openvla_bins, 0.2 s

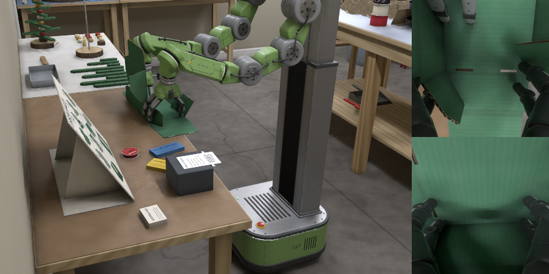R -258 -131 1964, -8 92 38, 40 38 -83, 122, tips 18 -69 146, 18 69 146, -18 69 146, -18 -67 147. L -160 -90 1841, -14 75 65, 91 -16 39, 118, tips 18 61 146, 18 -73 143, -18 -63 146, -18 60 146. Base. Camera 1574, 1 -91 -42

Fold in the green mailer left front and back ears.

128 128 129 128 128 128 216 128 128 128 128 128 128 128 128 128 128 128 128 134 133 115 148 125 136 209 128 127 128 128 129 129 128 131 129 128 123 129 128 128 128
